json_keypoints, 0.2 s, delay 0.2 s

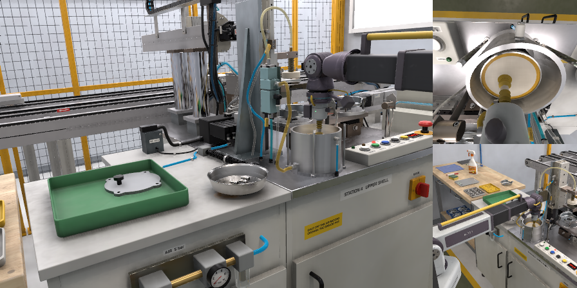R 566 -459 86, 0 0 -100, 50 86 0, 0. Camera 577 538 338, 26 -93 -26, -96 -26 -6
{"arm": {"points": [566.3, -459.1, 206.1, 561.2, -467.6, 86.1, 571.2, -450.3, 86.1]}}

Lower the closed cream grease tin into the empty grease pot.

{"arm": {"points": [566.3, -459.2, 205.1, 551.1, -484.8, 85.0, 581.3, -432.9, 85.1]}}
